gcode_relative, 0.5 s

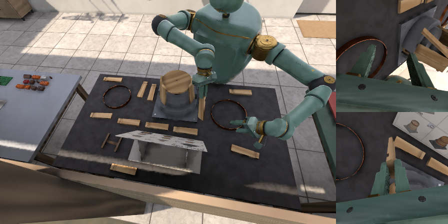R 461 130 260, 30 26 -92, 92 -34 20, 11. L 458 346 162, 7 -73 -68, 15 -67 73, 56. Base. Camera 946 356 943, -37 -38 -85, -64 76 -6

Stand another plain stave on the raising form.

T1 G91 G1 X3.3 Y-33.2 Z7.0 A-11.4 B1.5 C29.1 S0.0
T2 G91 G1 X0.0 Y44.0 Z-29.4 A17.3 B-11.3 C-24.4 S55.8
